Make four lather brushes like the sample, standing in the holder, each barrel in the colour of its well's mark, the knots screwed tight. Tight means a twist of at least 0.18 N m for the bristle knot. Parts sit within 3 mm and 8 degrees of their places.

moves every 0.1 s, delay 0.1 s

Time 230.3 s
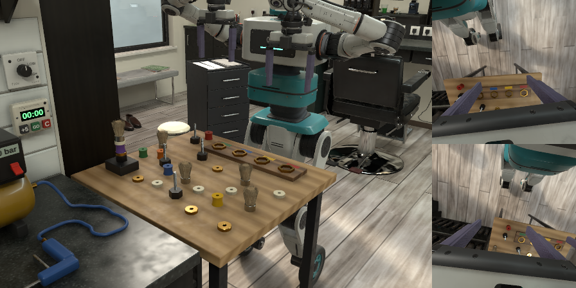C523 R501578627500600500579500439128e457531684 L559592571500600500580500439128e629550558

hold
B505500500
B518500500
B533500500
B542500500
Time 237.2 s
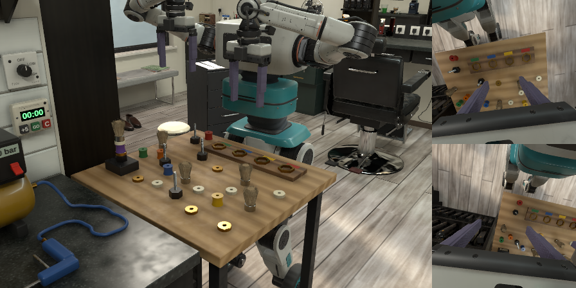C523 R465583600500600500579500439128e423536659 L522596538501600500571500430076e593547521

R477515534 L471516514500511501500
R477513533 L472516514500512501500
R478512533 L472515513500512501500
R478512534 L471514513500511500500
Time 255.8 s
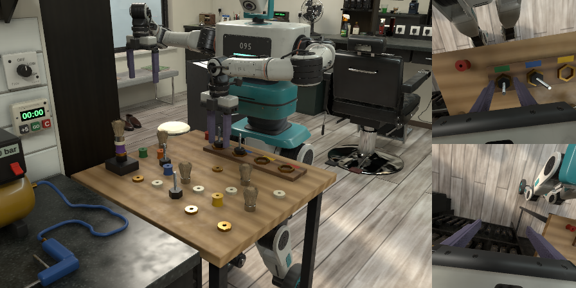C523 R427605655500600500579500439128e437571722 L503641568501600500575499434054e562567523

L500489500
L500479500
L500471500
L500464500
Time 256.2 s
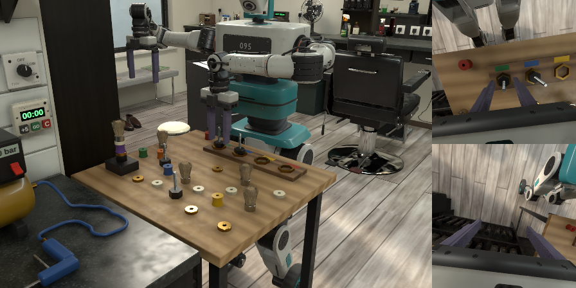C523 R427605655500600500579500439128e437571722 L503636568501600500575499434054e563565523

L499461499500499500500e501477502
L488469491500497500500e497481503
L474481481500496500500
L466492476500495500500
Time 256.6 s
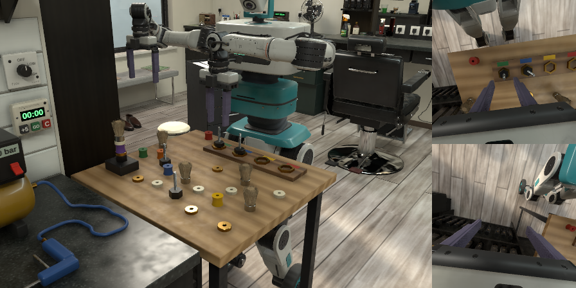C523 R427605656500600500579500439128e437570722 L501621567500600499576500435054e563556524

L464498475500494500500
L464501475500493500500
L463501476499493500500
L463500477499494501500
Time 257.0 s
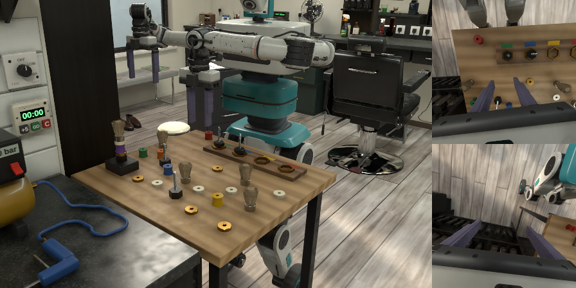C523 R427605656500600500579500439128e437570722 L486619556501600500582499442054e555556527

L463500478499494501500
L463502478499494501500e473500519
L464506478499494501500e472501521
L470515482499495501500
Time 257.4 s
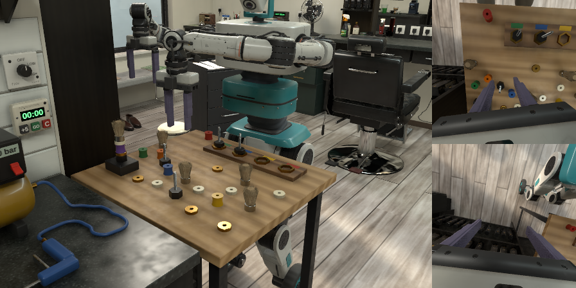C523 R427605655500600500579500439128e437571722 L470619546501600500587499450054e543557535

L480527487499496501500
L490537492
L497541496
L500538499
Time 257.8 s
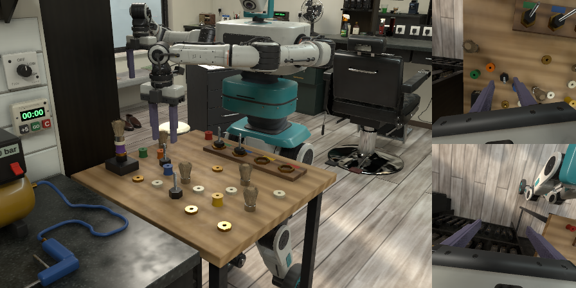C523 R427605655500600500579500439128e437570722 L461629540501600500590499456054e535563541

L501531499
L500521499
L499513500
L499506500
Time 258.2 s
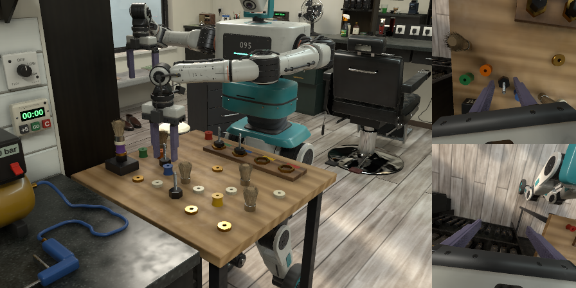C523 R427605655500600500579500439128e437570722 L461643540501600500590499456054e535570540

hold
L500500500
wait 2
L500501499
L500503497500500500460
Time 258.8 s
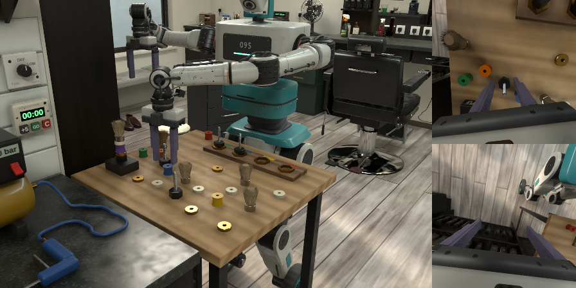C523 R427605655500600500579500439128e437570722 L461644540500600500590499456054e535571540

L500503498500500500460
L500501499500500500460
hold
L500500500500500500460
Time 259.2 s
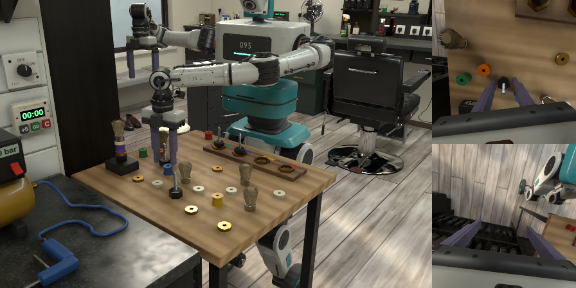C523 R427605655500600500579500439128e437570722 L461645539500600500590499456038e535572541

L500500500500500500469
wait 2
L499495500e500494500
L499489500e501491500
L500479500e500488499
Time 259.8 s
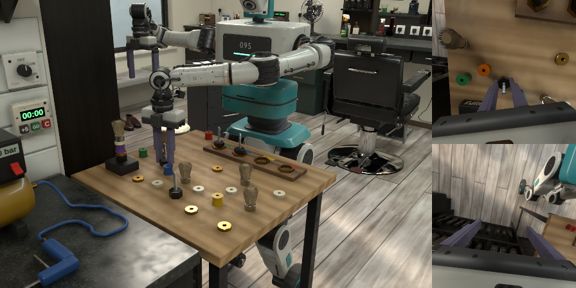C523 R427605655500600500579500439128e437571722 L461645539500600499590500456031e535571541

L503472500e503485497
L515475501500502500500e514486487
L528482502500503500500
R500499500 L538491501501503500500
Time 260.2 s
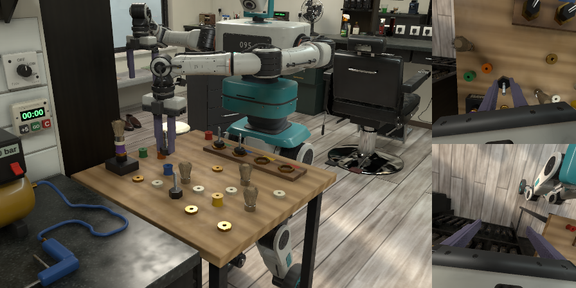C523 R426605656500600500579500439128e437571722 L463634539500600499589500454031e538565538

L542496499501504499500
L544499499501504499500
L544499499501504499500
L543500499501504499500e538497484
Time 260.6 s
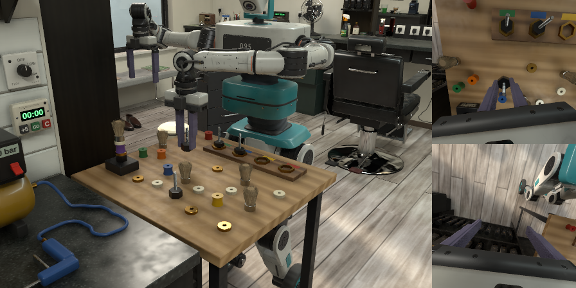C523 R426605656500600500579500439128e437571722 L481632539499600499586500450031e555563527

L542500499501504499500e537496487
L543500499501504499500
L545501499500505499500
L544500500500505499500
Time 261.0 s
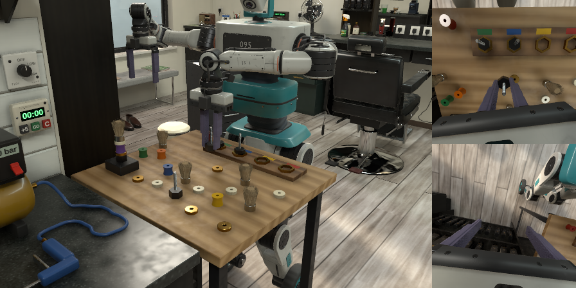C523 R426605656500600500579500439128e437570722 L499631538499600500583500444031e572562520

L542499502500504499500
L541499501501504499500
L541500500501504499500
L542501501500504499500
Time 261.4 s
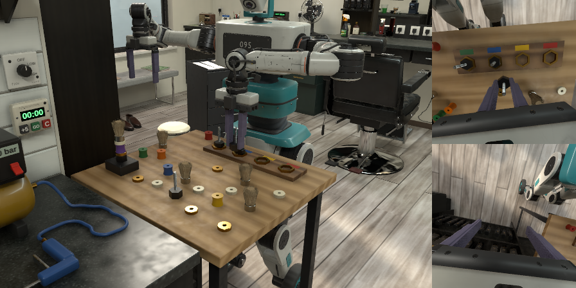C523 R426605656500600500579500439128e437570722 L518631539500600499579500439031e590563518

L541502502500504499500
L532509501500503499500
L520517499501502499500
L509517499e509504502
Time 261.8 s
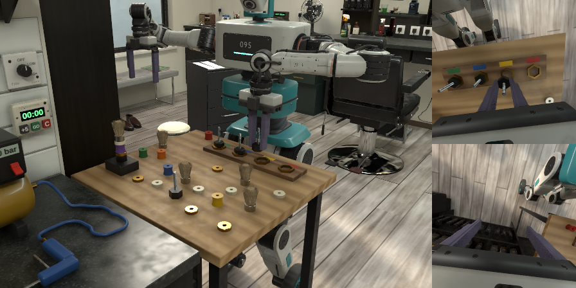C523 R427605656500600500579500439128e437570722 L535633539500600499575500434031e607564520

L503512499
L501506500
L500502500
hold
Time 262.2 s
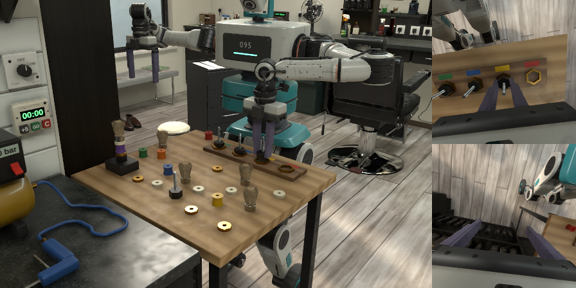C523 R426605656500600500579500439128e437570722 L537639539500600500575500434031e610566521

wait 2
L500500500
L500502499
L500503499
L500504500
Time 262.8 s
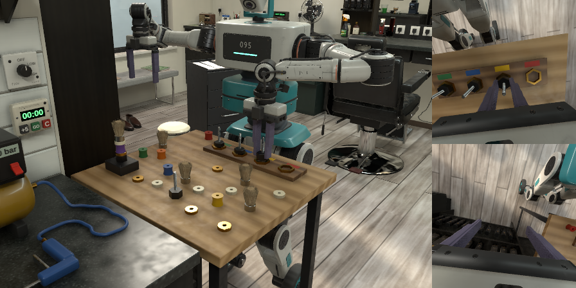C523 R426605656500600500579500439128e437570722 L537639539500600500575500434031e610566521

L500505500
L500505500
L500503500
L500501500
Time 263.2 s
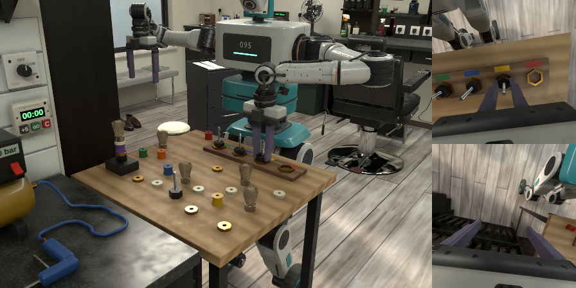C523 R426605656500600500579500439128e437570722 L537641538500600500575500434031e610567521

hold
hold
L500500500500500500523
hold
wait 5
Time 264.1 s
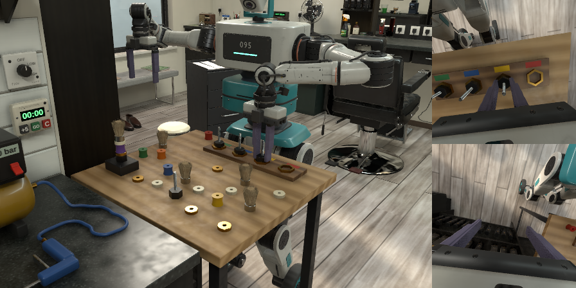C523 R426605656500600500579500439128e437570722 L537641538500600500575500434041e610567521

hold
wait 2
L500495500
L500488500
L500479500
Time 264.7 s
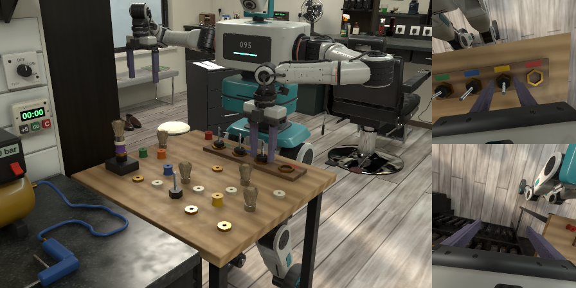C523 R426605656500600500579500439128e437570722 L537641538500600500575500434054e610567521

L500470500
L501462499
L499460497500500500500
L487470489499499501500e489484499
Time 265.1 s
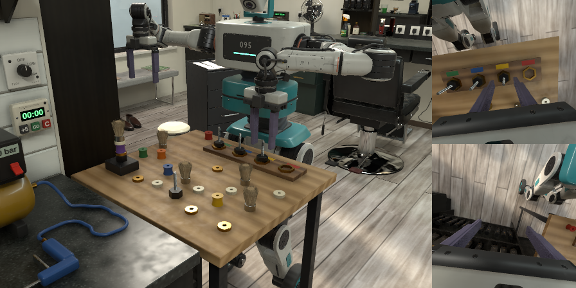C523 R426605656500600500579500439128e437570722 L537628538500600500575500434054e610562521

L475483480498497501500
L467493475498496501500
L465498474498495502500
L465500474497495502500
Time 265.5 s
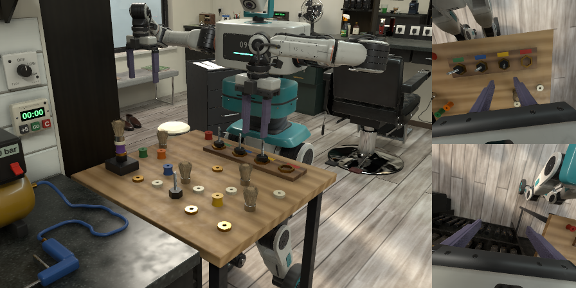C523 R426605656500600500579500439128e437570722 L530619532499600498577500436054e603558520

L465500473497496502500
L466500473497496502500
L467501473497495502500e474497501
L466501473496495503500e473497502
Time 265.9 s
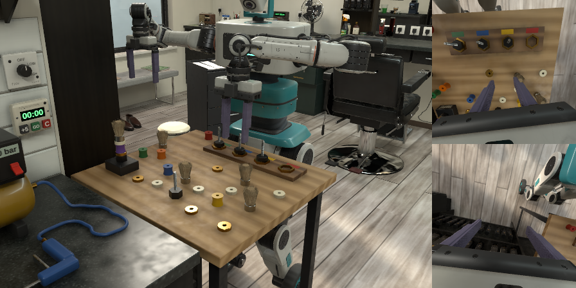C523 R426605656500600500579500439128e437570722 L513618519497600495582499442054e590558519

L465501473496496503500e471498503
L464501472497496502500
L462500471497495502500
L462499471496495502500
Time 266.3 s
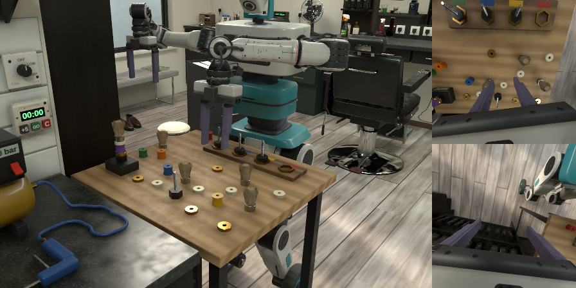C523 R427605656500600500579500439128e437571722 L498619507495599490585499448054e576557520

L464499472496496502500
L466500472496496503500
L469502473496496502500
L475514477497497502500
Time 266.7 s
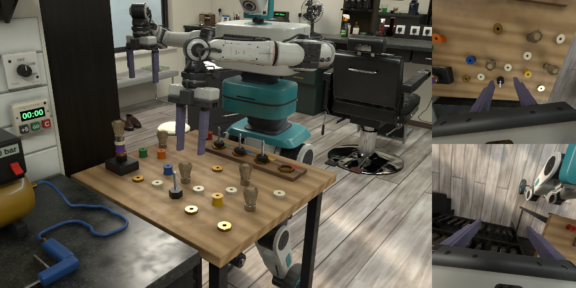C523 R426605656500600500579500439128e437571722 L482618495493599486589500454054e558558526

L481528483497497502500
L490538490e487516505
L496542496
L499539499
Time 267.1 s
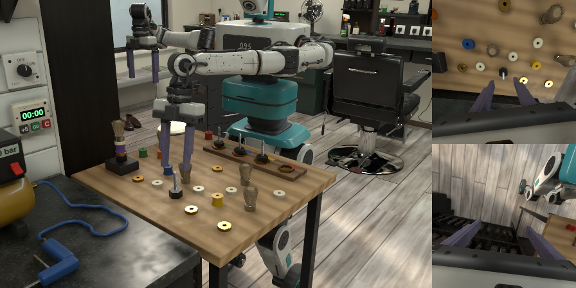C523 R426605656500600500579500439128e437571722 L474628488492598483591500458054e547563531

L499534500
L500523501
L501514501
L501506500
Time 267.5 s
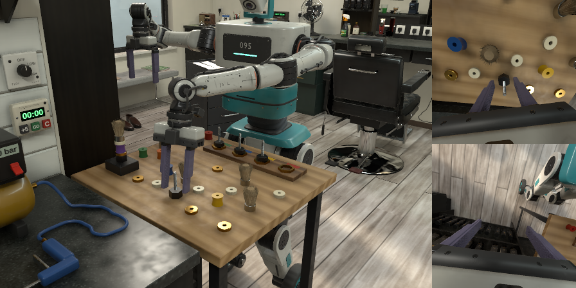C523 R426605656500600500579500439128e437571722 L473643488492598483591500458054e547571531

L500502500
hold
hold
L500500501
L500500502500500500460
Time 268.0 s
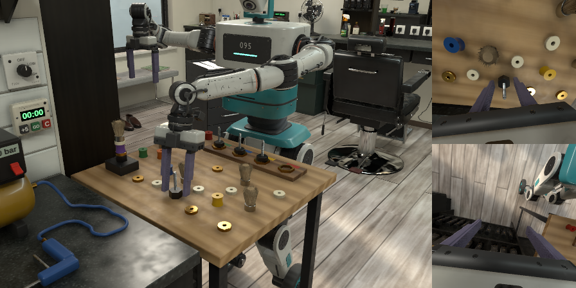C523 R426605656500600500579500439128e437571722 L473645488492598482591500458054e547571531

L500500501500500500460
L500500500500500500460
hold
L500500500
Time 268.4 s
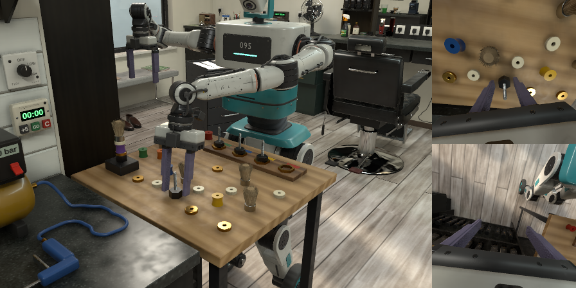C523 R426605656500600500579500439128e437571722 L473645489492598482591500458042e547571531

L500500500500500500467
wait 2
L500495500
L500489500
L500480499
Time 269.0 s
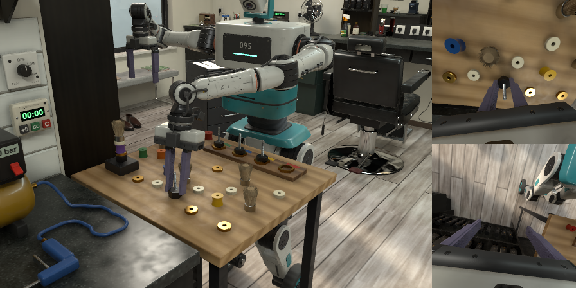C523 R426605656500600500579500439128e437571722 L473644489492598482591500458031e547571531

L500472499
L501464500
L505462502e505478497
L516471508500502499500
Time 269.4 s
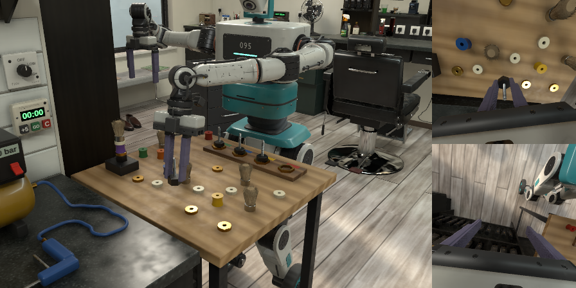C523 R426605656500600500579500439128e437571722 L474632488492598482591500458031e548566530

L528483513500503499500
L536492515501504500500
L540498517501504500500
L540500518501504500500
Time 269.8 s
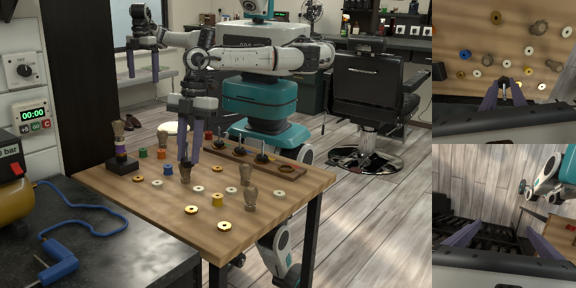C523 R427605656500600500579500439128e437571722 L484623493491598482589499454031e563560523

L539500518501504499500e543498491
L538500517501504499500e540495495
L538501516501504499500
L538502516501504499500
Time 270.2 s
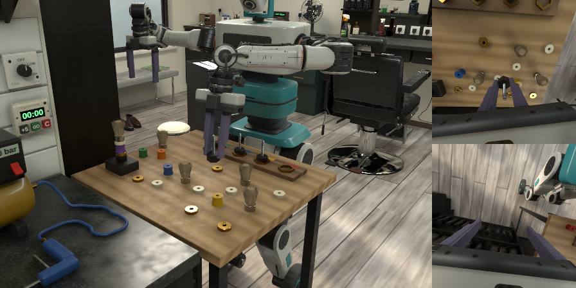C523 R427605656500600500579500439128e437571722 L501623501490598482586499449031e583558519

L538501515501504500500
L538501516501504500500
L538500517501504499500
L537500516501504499500
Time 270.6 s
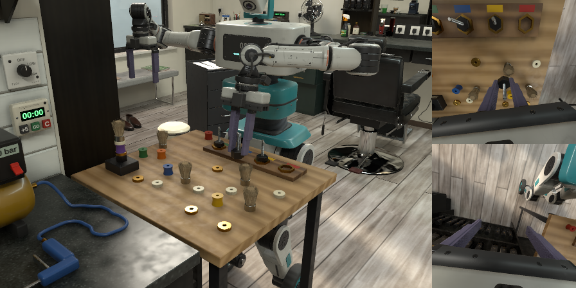C523 R427605656500600500579500439128e437571722 L518623508489598483583500444031e601559519

L537500515501504499500
L539500515501504499500
L539500517500504500500e540502516
L538501518500504500500e539502518
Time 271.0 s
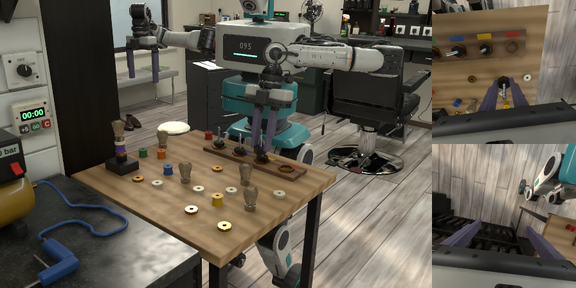C523 R426605656500600500579500439128e437571722 L533623514488598484579500439031e618561524

L536504519501504499500
L531514515501503499500
L523523510
L513528505
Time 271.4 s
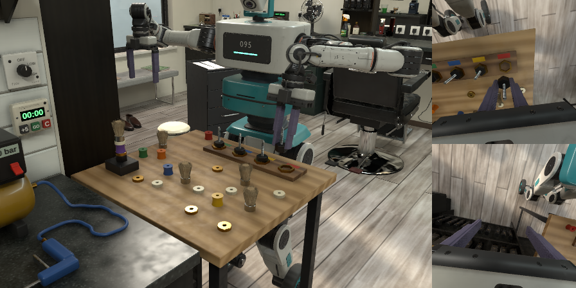C523 R427605656500600500579500439128e438570722 L550626522487598485575500434031e634564532

L504528501
L501522500
L501513500
L501506500
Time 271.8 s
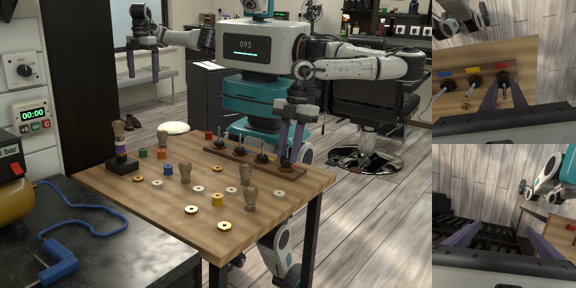C523 R426605656500600500579500439128e438570722 L554637523488598486575500434031e637567534

hold
hold
hold
L500500501
L500501501
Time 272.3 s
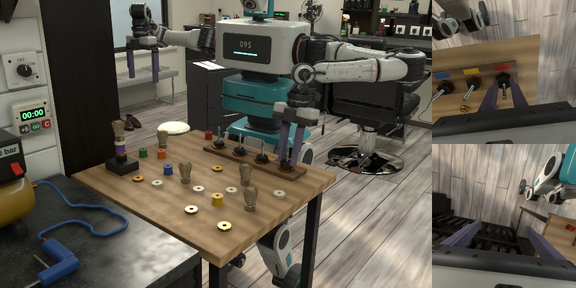C523 R426605656500600500579500439128e438570722 L554639523488598485575500434031e637567535

L500501501
hold
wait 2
L501499501
hold
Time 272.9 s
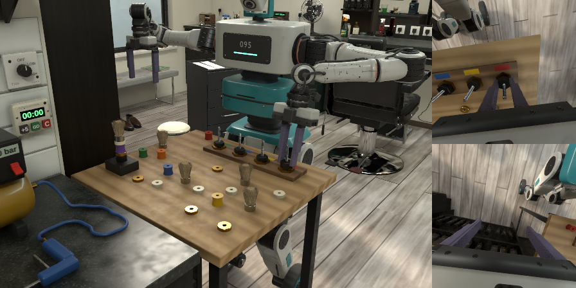C523 R426605656500600500579500439128e438570722 L554639524488598485575500434031e637567535

hold
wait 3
L500501499
L500502499
L500504500
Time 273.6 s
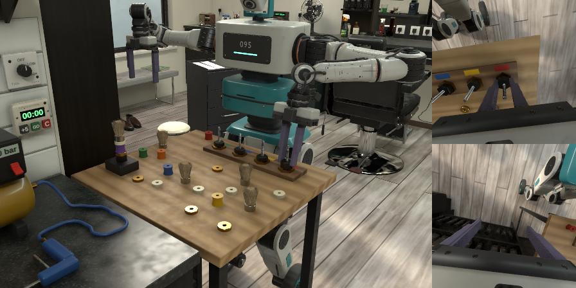C523 R427605656500600500579500439128e438570722 L554639524488598485575500434031e638567535

L500504501
L500504500
L500503500
hold
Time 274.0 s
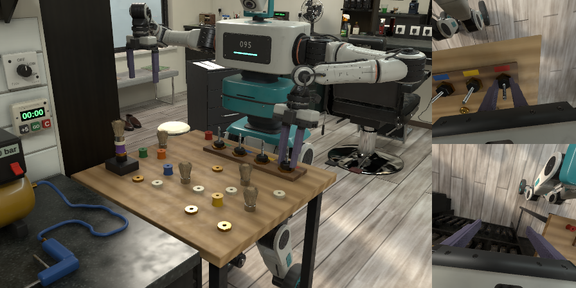C523 R427605656500600500579500439128e438570722 L554640524488598485575500434031e637567535

hold
L501501500
hold
L501501501
hold
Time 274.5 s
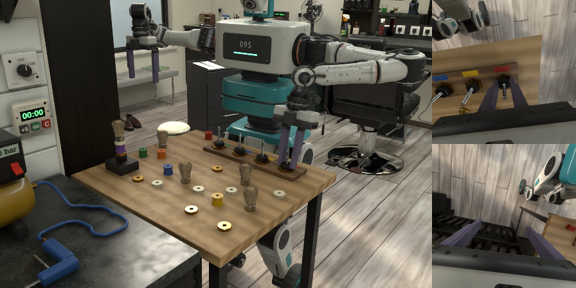C523 R426605656500600500579500439128e438570722 L554641524487598485575500434031e638568535

hold
L500501500500501500523
hold
hold
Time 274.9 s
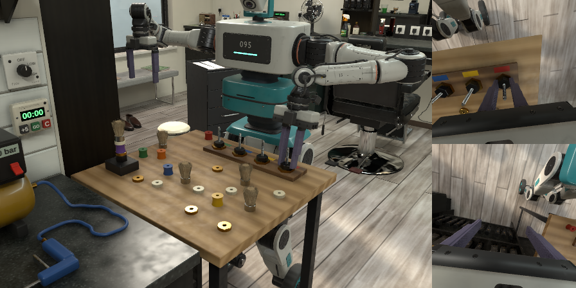C523 R426605656500600500579500439128e438570722 L554641524487598485575500434031e638568535

hold
L500500500
hold
hold
hold
